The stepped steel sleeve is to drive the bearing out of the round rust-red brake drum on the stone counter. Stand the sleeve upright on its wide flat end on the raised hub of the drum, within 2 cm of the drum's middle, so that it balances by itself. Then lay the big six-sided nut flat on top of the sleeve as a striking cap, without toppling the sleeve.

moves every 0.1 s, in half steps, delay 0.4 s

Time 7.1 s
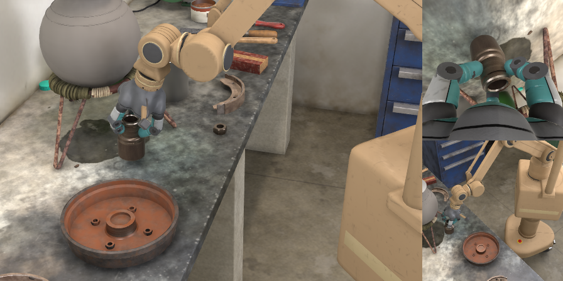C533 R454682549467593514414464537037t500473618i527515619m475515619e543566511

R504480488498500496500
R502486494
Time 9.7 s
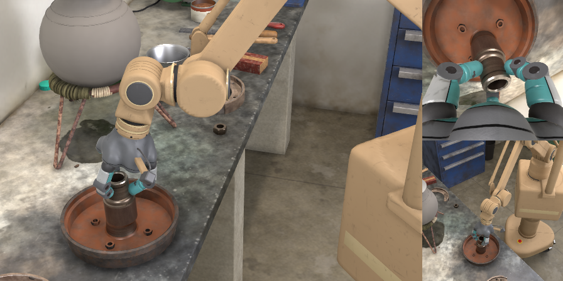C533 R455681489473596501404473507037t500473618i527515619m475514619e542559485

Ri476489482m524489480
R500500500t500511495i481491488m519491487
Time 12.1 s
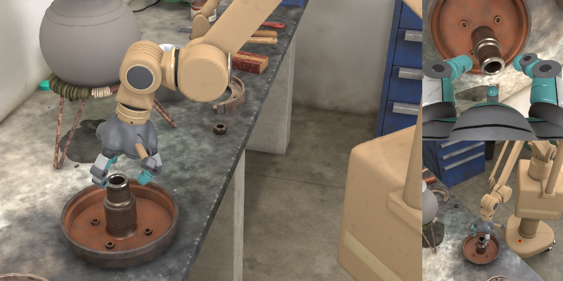C533 R456668490473596501404473507067t500456619i538522619m462522620e549551485

R545520590499506492500t500502500i499499500m502499500
R545524590500506493500t500505500i496498500m505497500
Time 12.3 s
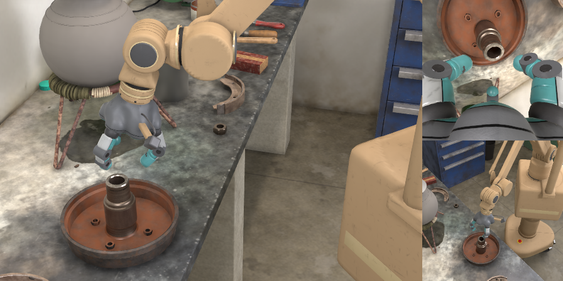C533 R459661494474597501404474508067t500456619i538522619m462522620e554546487

R545522590500506493500
R547522592499506492500t500505500i496498500
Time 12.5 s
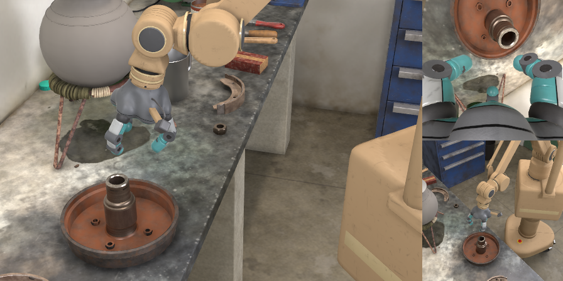C533 R464662504477597501403477510067t500456619i539522619m462522620e556545491

R545524590500506490500t500501500i498499500m501500500
R545524590500506490500t500504499i495497499m506497498
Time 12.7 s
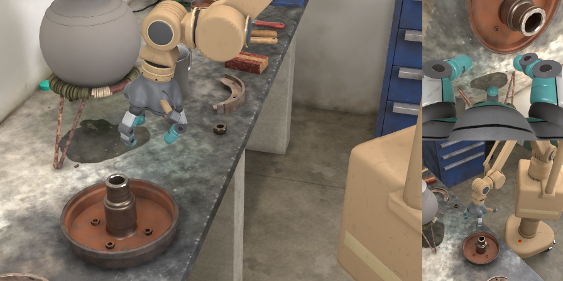C533 R469665514480598501403480512065t500458619i538522619m463521620e556546495

R546524589499506492500t500501500i499500500m501500500
R545522590499506492500i499499500m502499500
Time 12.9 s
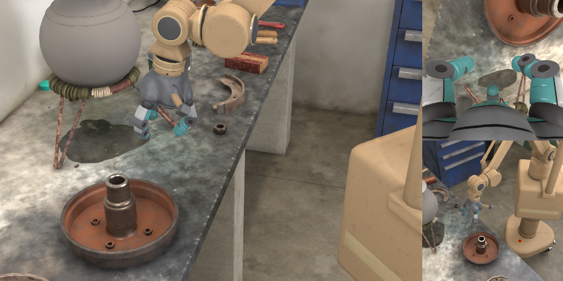C533 R474667524482598501403482514059t500461619i535520619m466520620e556547500

R545522590500506493500m499501501
R545524590502506491500
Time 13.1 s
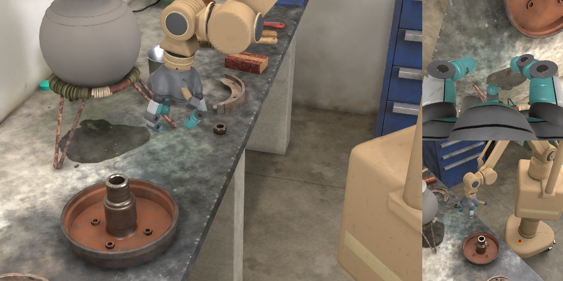C533 R479670534486599501402486516057t500462619i534520619m467519620e556548505

R545524588500506490500
R544524589499506492500
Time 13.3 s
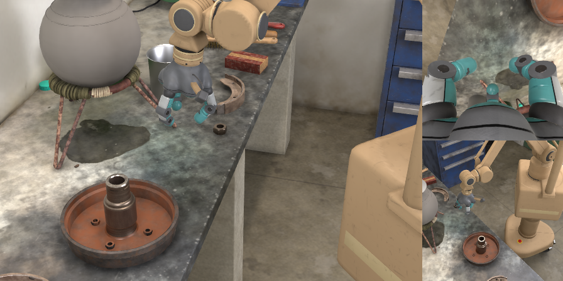C533 R484672544489599500402489519054t500463619i533519619m468518619e556550510

R545528588500506493500
R541538580500506493500
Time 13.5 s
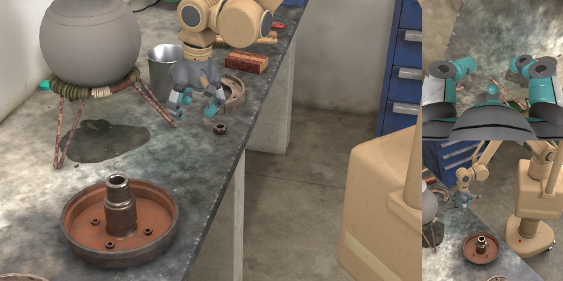C533 R489675554492600501403492521054t500462619i533519619m468519620e557553516

R535548568500506493500
R524552548499504494500
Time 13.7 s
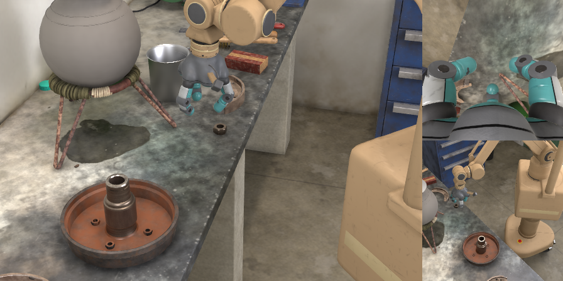C533 R494678564495600500403495523055t500462619i533519619m468519620e557556521

R514550525
R504540508501500498500
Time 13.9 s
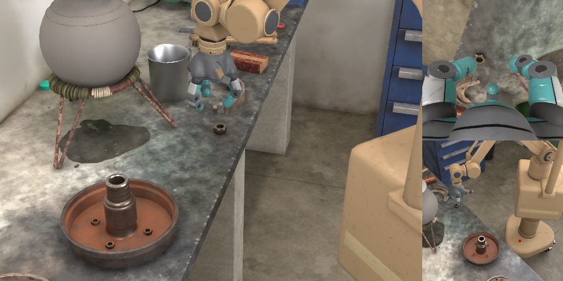C533 R499682573497600500403497525055t500462619i533519619m468519620e558559527

R502526501
R500512500
